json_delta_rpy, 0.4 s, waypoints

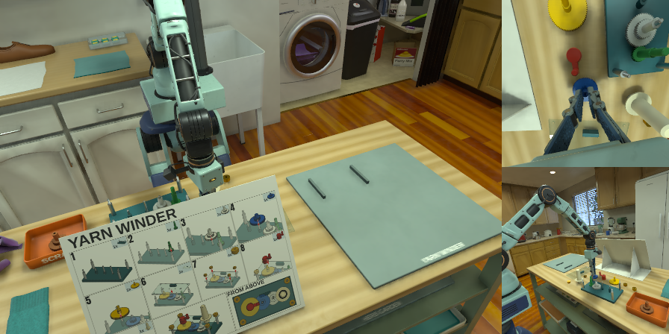R 563 -54 42, 0 0 -100, -98 -19 0, 13. Base. Camera 1270 -192 740, -74 28 -61, 39 92 -6

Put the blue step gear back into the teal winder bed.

{"arm": {"position": {"x": -5.0, "y": -7.4, "z": 56.0}, "rotation": {"roll": 0.0, "pitch": 0.0, "yaw": -1.0}, "grip": 0.05}, "base": {"forward": -0.1, "left": 0.1, "turn_left": 0.0}}
